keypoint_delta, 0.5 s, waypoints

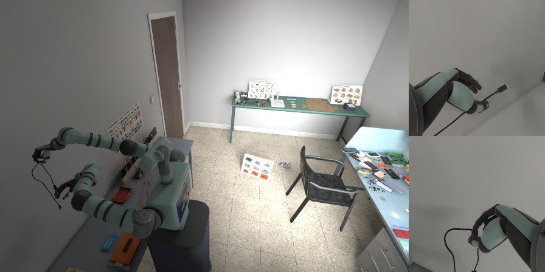R -820 650 746, -31 75 -58, -95 -18 27, 0, tips 15 32 90, 17 42 91, 5 37 54. L -805 894 743, -19 31 -93, 98 -1 -20, 28, tips 13 -19 104, 17 -60 106, 4 -60 105. Base. Camera 2147, -1 55 83, 100 1 0

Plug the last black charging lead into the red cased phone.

R502499500504501499495500501t501504498i500496498m500500500 L502501499502500499493499501t499501500i500500500 B500500500
